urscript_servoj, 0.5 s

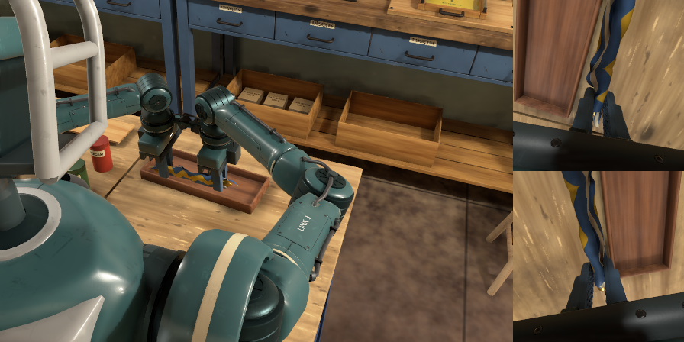R joints 75 12 -77 70 68 -92 -32, 550 -36 97, 9 -1 -100, 100 -4 9, 15. L joints 73 20 -74 75 68 -92 -41, 554 94 96, 9 0 -100, -99 4 -9, 13. Torso joints 388. Base. Camera -241 -316 816, 75 19 -63, 27 -96 4
servoj([1.3075, 0.2034, -1.3365, 1.2243, 1.1893, -1.6020, -0.5520]) # right
rq_move(221) # right
servoj([1.2790, 0.3557, -1.2982, 1.3171, 1.1905, -1.6011, -0.7070]) # left
rq_move(226) # left
set_torso([0.388])
set_base([0.000, 0.000, 0.0000])

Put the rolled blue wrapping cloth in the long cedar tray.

servoj([1.3312, 0.1015, -1.3313, 0.9761, 1.1750, -1.5556, -0.6466]) # right
rq_move(227) # right
servoj([1.3046, 0.2606, -1.2977, 1.0566, 1.1851, -1.5403, -0.9037]) # left
rq_move(231) # left
set_base([0.000, 0.000, 0.0001])
